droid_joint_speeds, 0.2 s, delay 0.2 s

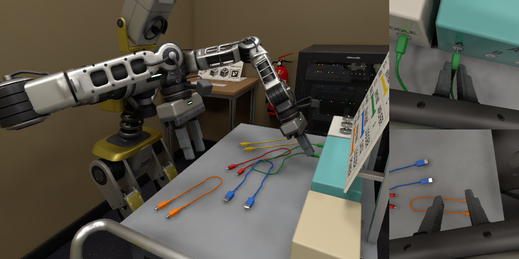R joints 103 67 -85 122 89 -91 55, 413 -262 1028, 29 0 -96, 0 -100 0, 36. L joints 104 24 -123 85 70 -49 75, 610 126 901, 56 0 -83, 0 -100 0, 11. Torso joints 381. Base. Camera 701 -727 1292, -49 79 -37, 86 51 -3

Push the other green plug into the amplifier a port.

[0.00, 0.00, 0.00, -0.01, 0.00, 0.00, 0.00, 0.67, -0.02, -0.03, 0.01, -0.05, 0.02, 0.00, -0.03, 0.95, 0.000, 0.000, 0.000, 0.00]
